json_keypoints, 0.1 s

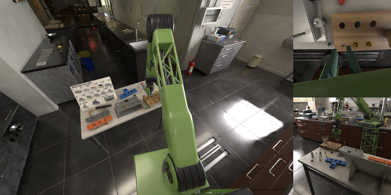R 785 -5 149, 0 0 -100, 51 -86 0, 26. Base. Camera 19 179 938, 68 -13 -72, -19 -98 0
{"arm": {"points": [785.6, -5.0, 269.5, 773.4, 14.6, 149.5, 796.7, -25.1, 149.4]}, "base": [0.0, 0.0, 0.000]}

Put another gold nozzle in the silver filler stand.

{"arm": {"points": [783.7, -45.9, 249.9, 771.5, -26.4, 129.9, 795.0, -66.0, 129.9]}, "base": [0.0, 0.2, 0.000]}
